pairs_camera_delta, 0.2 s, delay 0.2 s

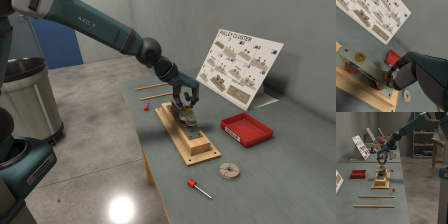R 64 -21 749, 7 86 51, 96 -19 19, 10, tips 12 29 124, 18 63 125, 7 45 69. Base. Camera 505, -7 -86 -51

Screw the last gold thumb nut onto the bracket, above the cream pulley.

position x=+0 y=+0 z=+0 rotation rx=-0.1 ry=+0.1 rz=+0.1 grip=+6 thumb thumb_x=+5 thumb_y=-4 thumb_z=+0 index index_x=-3 index_y=+6 index_z=+0 middle middle_x=+0 middle_y=+0 middle_z=-1 | base forward=+0 left=+0 turn_left=+0.0
